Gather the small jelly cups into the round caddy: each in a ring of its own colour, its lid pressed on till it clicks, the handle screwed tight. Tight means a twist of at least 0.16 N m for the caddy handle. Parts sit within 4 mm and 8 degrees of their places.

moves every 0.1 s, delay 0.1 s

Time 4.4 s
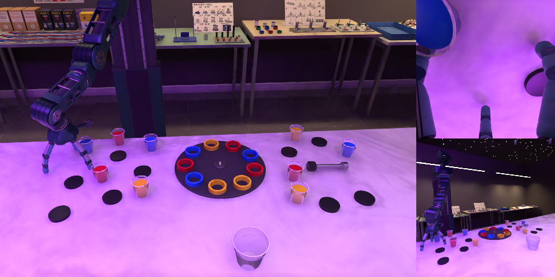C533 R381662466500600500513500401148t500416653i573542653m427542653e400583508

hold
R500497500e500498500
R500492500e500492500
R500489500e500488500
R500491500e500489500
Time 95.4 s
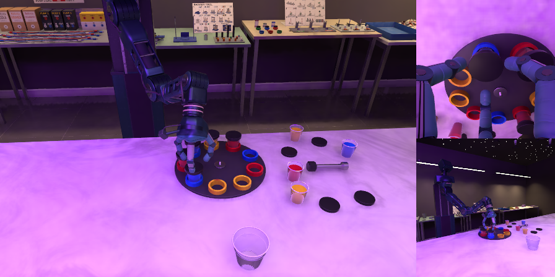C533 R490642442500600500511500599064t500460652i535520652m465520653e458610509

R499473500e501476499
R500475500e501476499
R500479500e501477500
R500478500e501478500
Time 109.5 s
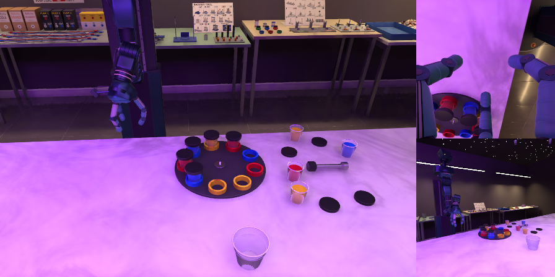C533 R424636489501600500546500589075t500454653i540523653m460523653e421616558

R470500499500511501500
R480500499500507501500
R490500500500504501500
hold
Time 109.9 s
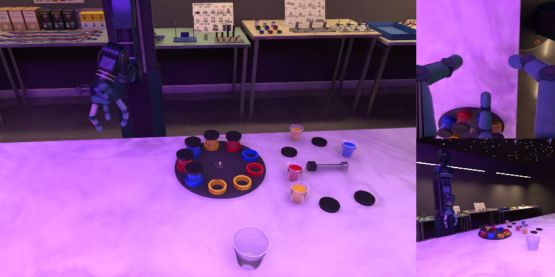C533 R413636489501600500558500581075t500454653i540523653m460523653e420616557

hold
hold
hold
B495500503
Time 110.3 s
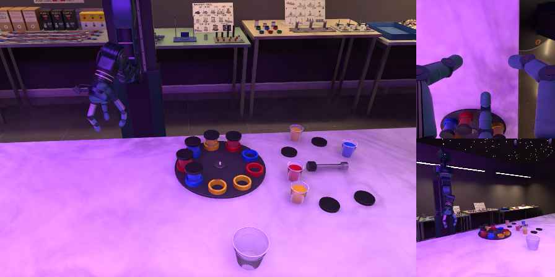C533 R412636489500600500559500581075t500454653i540523653m460523653e420616557

B486500509
B476500516
B467499522
B458499528
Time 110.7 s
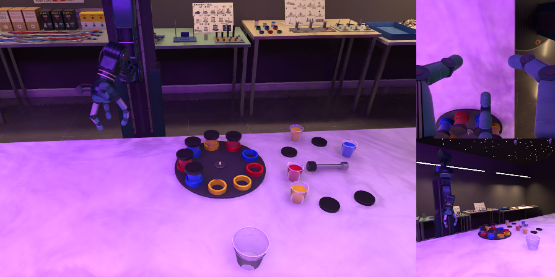C533 R414637495500600500557500582075t500454653i540523653m460523653e420616566

B450499531
B443498535
B438498540
B435497542
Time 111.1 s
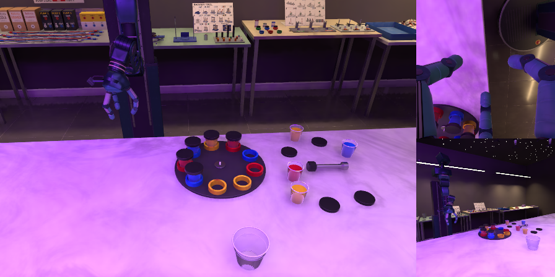C533 R419636518500600500548500588075t500454653i540523653m460523653e418616590

B432497544
R500500501 B431497544
B432497542
B434497542
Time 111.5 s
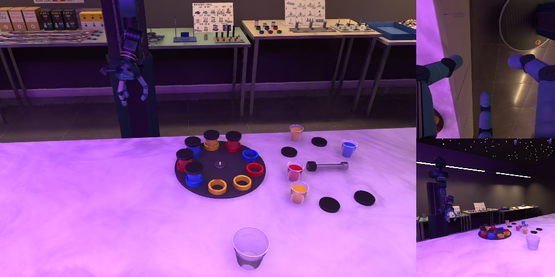C533 R422636548500600500536500593075t500454653i540523653m460523653e411616619

B437498539
B442498536
B449498533
B457498528
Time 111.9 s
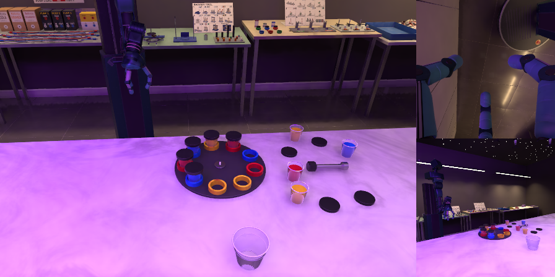C533 R421636572500600500526500597075t500454653i540523653m460523653e404616638

B465499521
R501501497 B474499515
R500501497 B484499510
B493499505
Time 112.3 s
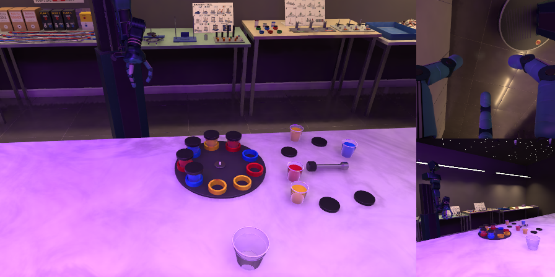C533 R419636588500600499519501598075t500454653i540523653m460523653e398616653

B501500507
B507500516
B512500528
B516500540
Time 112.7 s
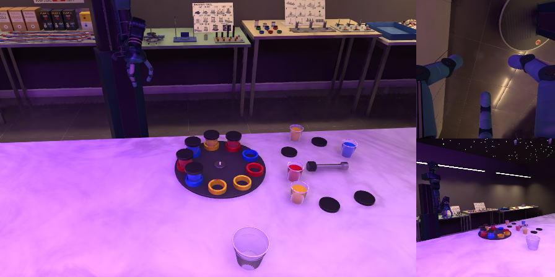C533 R422636589500600500516500599075t500454653i540523653m460523653e399616653

B519500550
R502500500 B522501559
B526501567
B529502573
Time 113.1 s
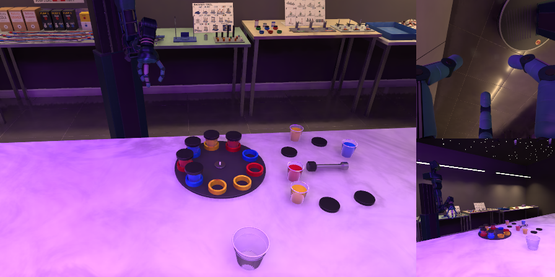C533 R437636588500600500503500600075t500454653i540523653m460523653e406616649

B531502578
B532502581
B533503583
B533503584
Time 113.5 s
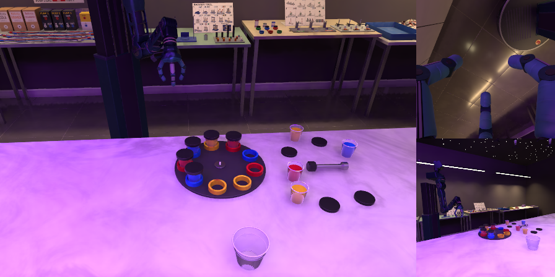C533 R464636592500600500482500598075t500454653i540523653m460523653e419616645

B533503581
R500500501 B532503577
B530502573
B527502566
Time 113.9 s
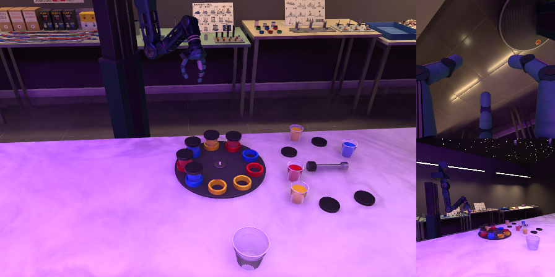C533 R493636605500600500456500590075t500454653i540523653m460523653e438616644

B524502560
B521502551
B517501539
B512501528
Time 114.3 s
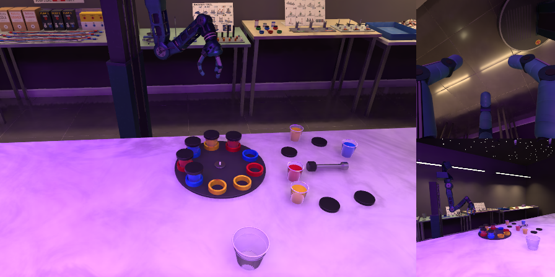C533 R510636617500600500442500581075t500454653i540523653m460523653e448616646

R499499499 B508501518
R498499499 B504501508
hold
hold
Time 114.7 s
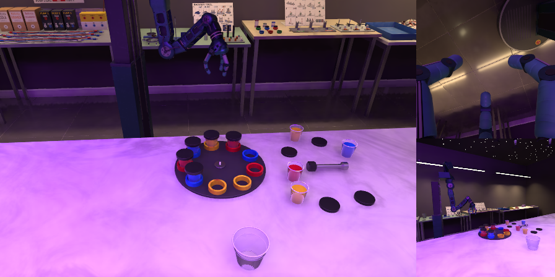C533 R515636620500600500438500578075t500454653i540523653m460523653e451616646

B501500499
B506500496
B514500491
B522500485
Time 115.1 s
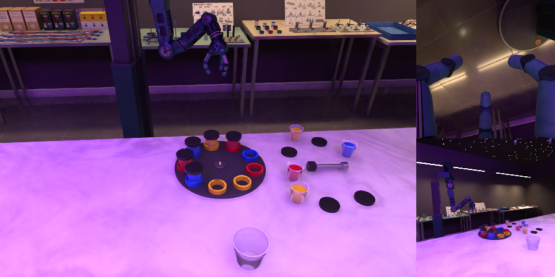C533 R515636619501600500438500579075t500454653i540523653m460523653e453616645

B529499478
R503501499 B536499472
B543499470
B549498467
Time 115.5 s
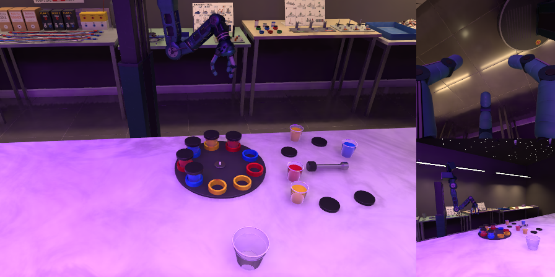C533 R527636611500600500444500583075t500454653i540523653m460523653e468616641

B554498462
B559498460
B563497457
B567497453
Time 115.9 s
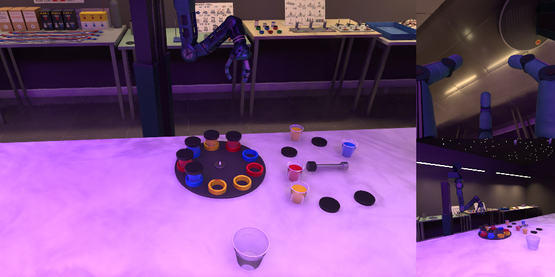C533 R543636598500600500452500588075t500454653i540523653m460523653e484616634

B569497453
B571497452
B572496451
B572496451
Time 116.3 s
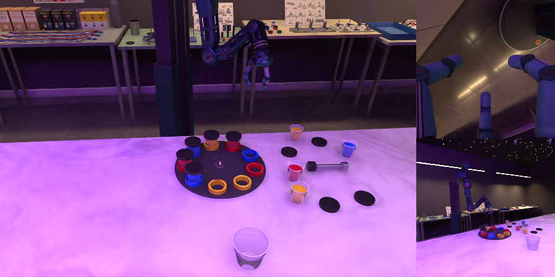C533 R566636572500600500467500594075t500454653i540523653m460523653e517616615

R499500499 B571497453
B570497455
B567497454
B564497456
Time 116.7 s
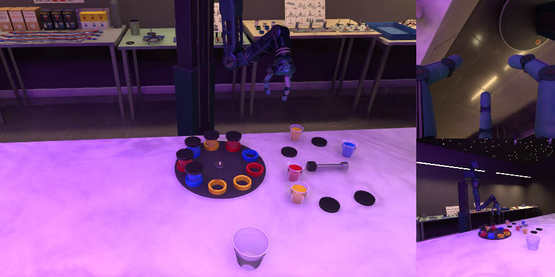C533 R581636549500600500479500598075t500454653i540523653m460523653e535616601

B560497460
B555498463
B549498467
B544498471
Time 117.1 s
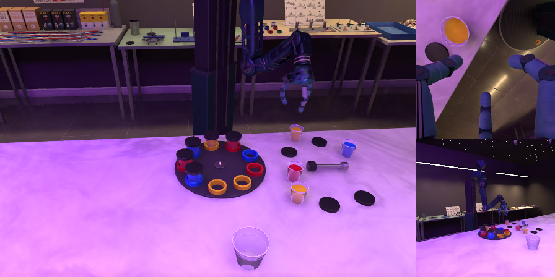C533 R594636522500600500493500600075t500454653i540523653m460523653e557616578

B538499475
B531499481
B523499485
R500499502 B515499490
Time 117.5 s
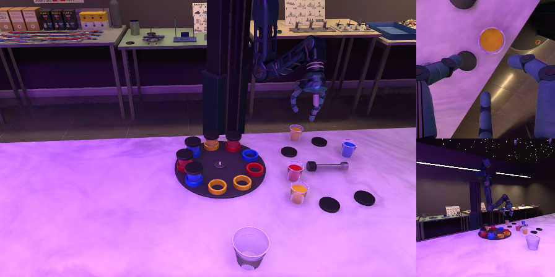C533 R598636508500600500500500600075t500454653i540523653m460523653e565616569

B508499495
hold
hold
hold
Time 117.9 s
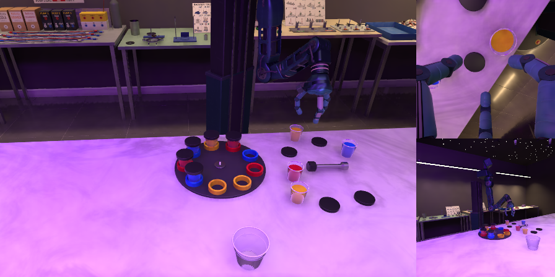C533 R600636505500600500502500600075t500454653i540523653m460523653e567616565

hold
hold
R496502501500503500500 B500500500
R491503503500507500500
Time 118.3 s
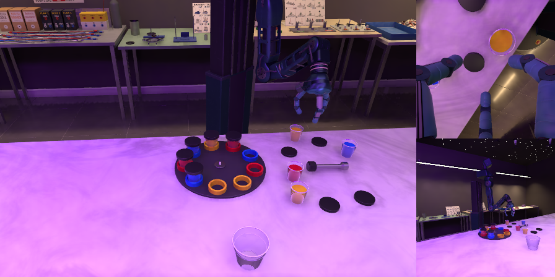C533 R600636505500600500502500600075t500454653i540523653m460523653e567616566

R485505504500511500500
R482507505500513500500
R482510505500514500500
R484513504500513500500
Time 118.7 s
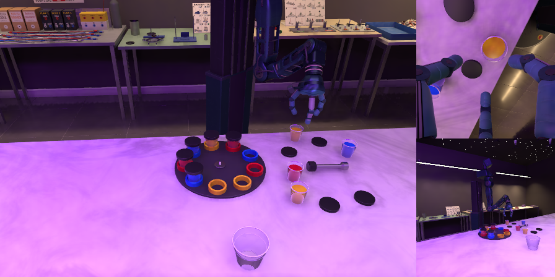C533 R594638506500600500516500599075t500454653i540523653m460523653e564617569

R489516503500509501500
R495515502500504501500
R498509501500501500500
R500503500
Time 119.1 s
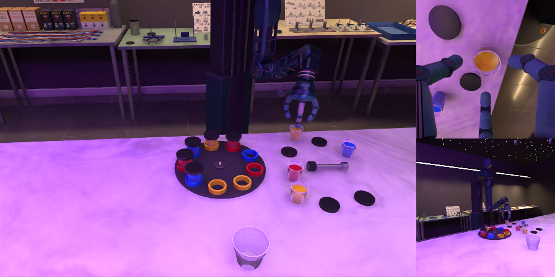C533 R589645508500600500530500596075t500454653i540523653m460523653e561617573

hold
hold
R500511500t500503500i497498500m503498500
R500521500t500505500i495497500m505497500
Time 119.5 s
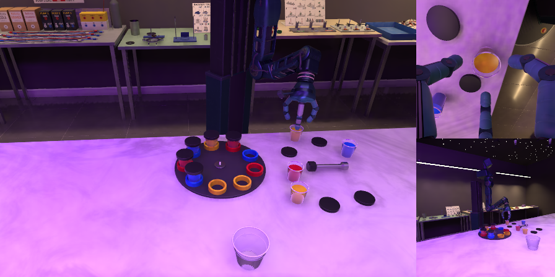C533 R589646508500600500530500595075t500454653i540523653m460523653e561617574

R499523501t500505500
R500519501t500505500i495497500m505497500
R500512500t500506500i495497500m505497500
R500505500t500506500i495497500m505497500
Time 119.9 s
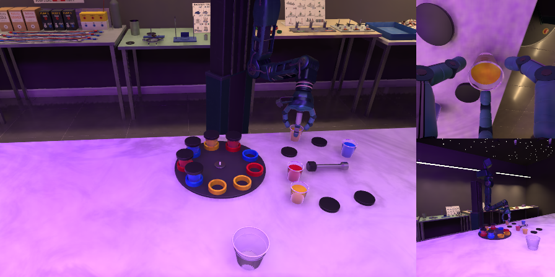C533 R589655508500600500530500596061t500461653i533519653m467519653e559616577

R500502500t500506500i495497500m505497500
Rt500506500i495497500m505497500
Rt500506500i495497500m505497500
R500499500t500506500i495497500m505497500
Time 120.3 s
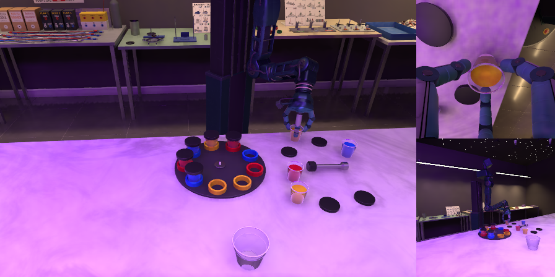C533 R589656508500600500530500596047t500469653i528516653m473516653e559616577

Rt500501500i499499500m505497500
R500500500t500504498i495497498m505497498
Rt500508497i490494496m509495496
Rt500512495i485491493m514492493
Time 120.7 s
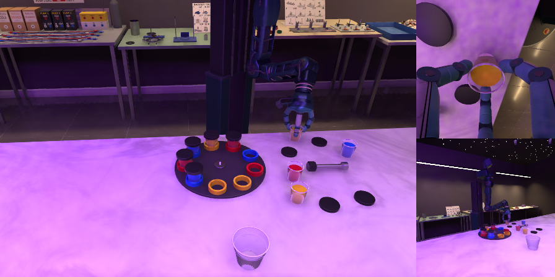C533 R589656508500600500530500596044t500470653i527515653m474515653e559616577

Rt500512496i485491494m514492494
R500499500
R500492500
R498483498500501500500
R491476492500504500500
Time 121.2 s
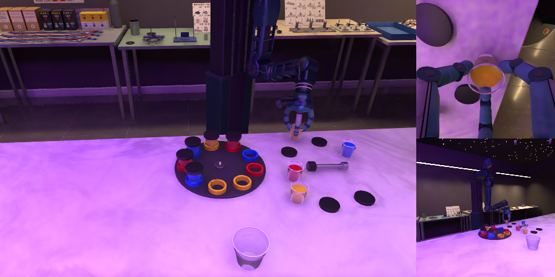C533 R589653508500600500530500595043t500470652i526515652m475514652e559616576

R482475483500508500500
R473482474500511500500
R465491467500513501500
R462497464500513501500
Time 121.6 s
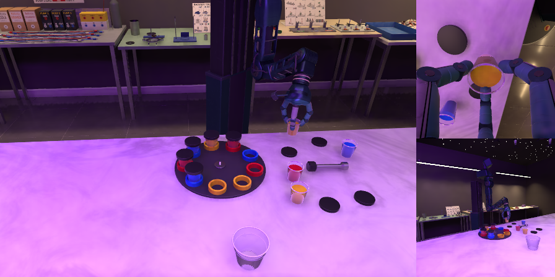C533 R582645501501600500540500592043t500470652i526515652m475514652e563617571

R461499463500512501500
R461500464500510501500
R462500464500509500500
R462500464499508500500
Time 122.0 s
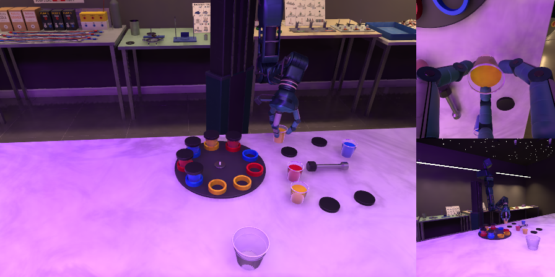C533 R565644486500600500555499583043t500470652i526515652m475514652e565616559

R462500464499507501500
R461500463499507501500
R462500463500506501500
R462500464500504501500
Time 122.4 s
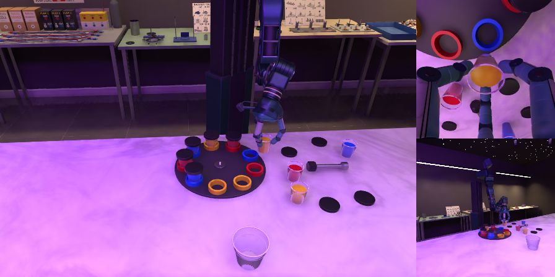C533 R547645468501600500565499576043t500470652i526515652m475514652e561611540

R462499464499504501500
R462499464
R463500464499503500500
R462500463
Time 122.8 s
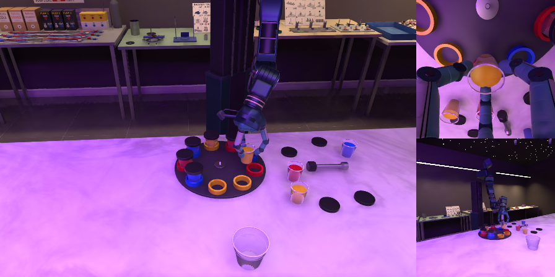C533 R530644453500600501569499572043t500470652i526515652m475514652e553603526

R463500464499502501500
R466499467
R471499471i486490494
R478499477499501500500
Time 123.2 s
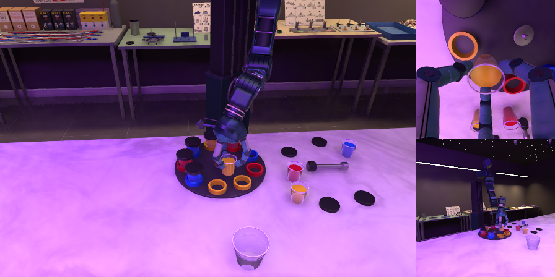C533 R516645440500600501571499570043t500470652i526515652m475514652e547594515

R485500484i486490494
R493500492i486490494
Ri486490494
R501500500i486490494
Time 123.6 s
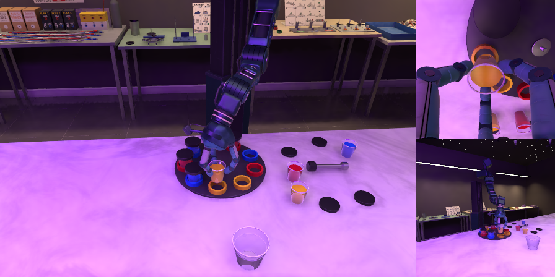C533 R508644432500600501572499570043t500470652i526515652m475514652e542585507

Ri486490494
R501501500i486490494
R501506499i486490494
R502512499i486490494
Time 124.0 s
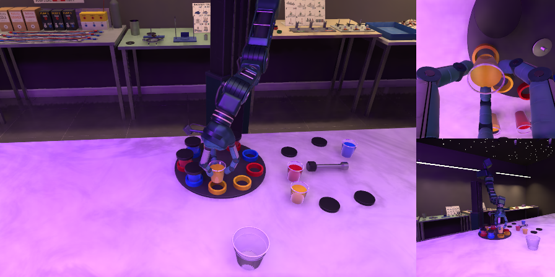C533 R509644432500600500572500570043t500470652i526515652m475514652e542585507

R502516499i486490494
R502518500i486490494
R501514500i486490494
R500509500i486490494
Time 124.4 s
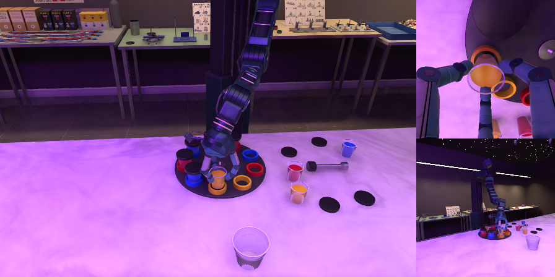C533 R510652432500600500572500570043t500470652i526515652m475514652e542584506

R499504500i486490494
Ri486490494
R500500500i486490494
Ri486490494
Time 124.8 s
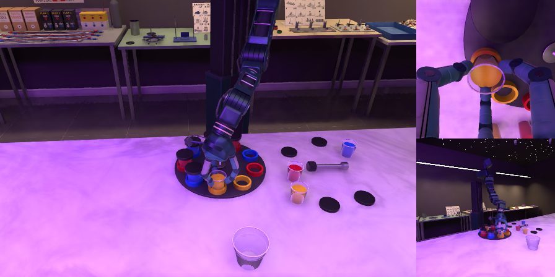C533 R509654432500600500572500570043t500470652i526515652m475514652e542583506

Rt500509497i490492496m510494496
R500500500t500503499i496497499m504498499
R500501500t500499500i501500500m499500500
Rt500499500
R500500500t500498500i501501500m499501500
R500499500t500498500i502501500m498501500
R500496500t500494500i505503500m494503500
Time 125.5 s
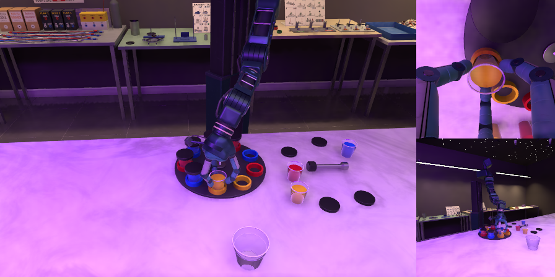C533 R509654432500600500572500570047t500468652i528516653m473516653e542583506

R501488500t500489500i509505500m490506500
R503479500500499500500t500488500i511506500m488507500
R512472499500496500500
R524471497500494500500t500496500
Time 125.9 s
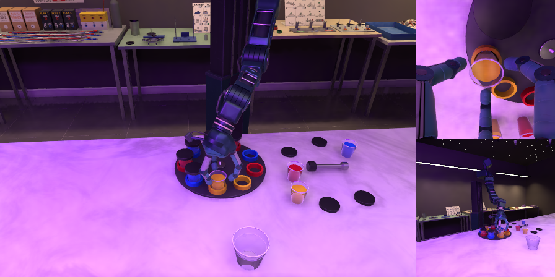C533 R510649432500600500571500570067t500458652i536521653m464521653e543585507

R538480494500491500500
R547490491501488500500
R552497491501486500500
R553499491500486500500
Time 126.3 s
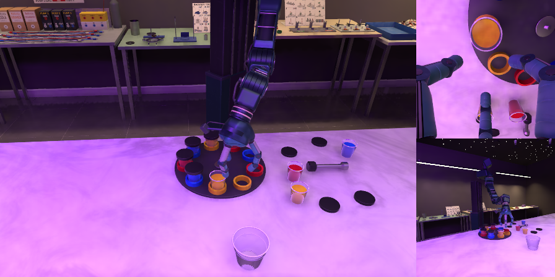C533 R524640430500600500561500579076t500454652i540523653m460523653e549588508

R552501492500486500500
R551500491500486500500
R552500491500486499500
R552500491500486499500
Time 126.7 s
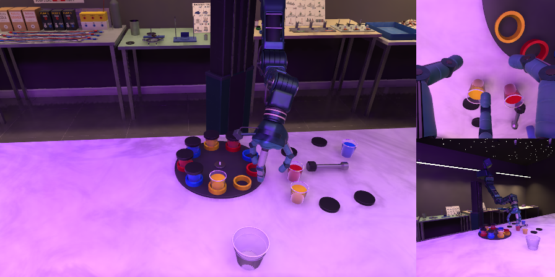C533 R547640426499600500543500590076t500454652i540523653m460523653e559589507

R547504492500488500500
R539507493500490500500
R525512496500493499500
R512513498
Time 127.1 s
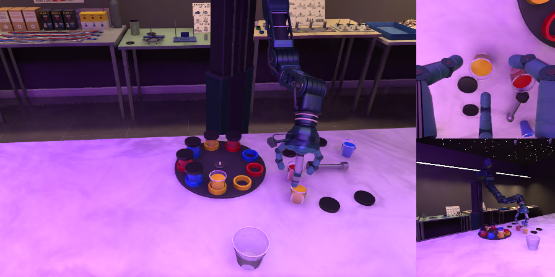C533 R567642422499600500526500597076t500454652i540523653m460523653e568586505

R504509500
R500503500499500500500
hold
R500500500
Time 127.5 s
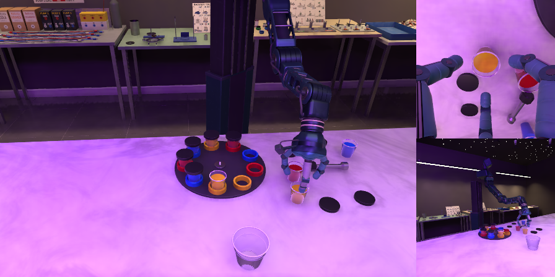C533 R570645422500600500523500597076t500454652i540523653m460523653e569586505

R501501500t500503500i497498500m503499500
R500510500t500505500i495497500m504497500
R499520500t500505500
R499522499t500505500i495497500m505497500
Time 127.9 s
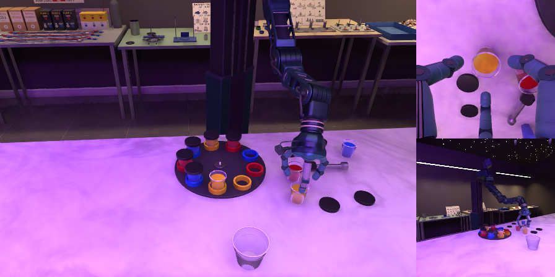C533 R570649422500600500523500597069t500458652i537521653m462522653e569585504

R500519499t500505500i495497500m505497500
R500512500t500505500i495497500m505497500
R500505500t500505500i495497500m505497500
Rt500505500i495497500m505497500
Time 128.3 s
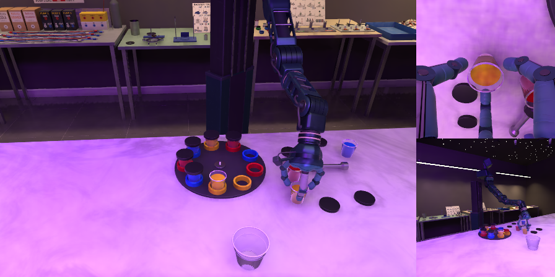C533 R570655422500600500523500597058t500463652i532519653m467519653e569584503

R500501500t500505500i495497500m505497500
R500500500t500505500i495497500m505497500
Rt500505500i495497500m505497500
Rt500501499i498499499m502499499
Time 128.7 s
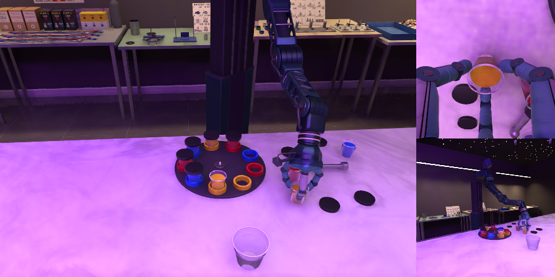C533 R570656421500600500523500597046t500469653i527516653m472516653e569584503

Rt500505498i493496497m507496497
Rt500509497i487493495m512493495
Rt500512496i485491494m515492494
Rt500511496
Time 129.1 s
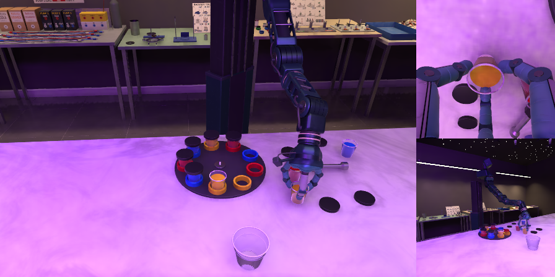C533 R570656421500600500523500597043t500470652i526515653m474515652e569584503

R500499500
R500492500
R498484501
R490477505500504500500
R479475509500509500500
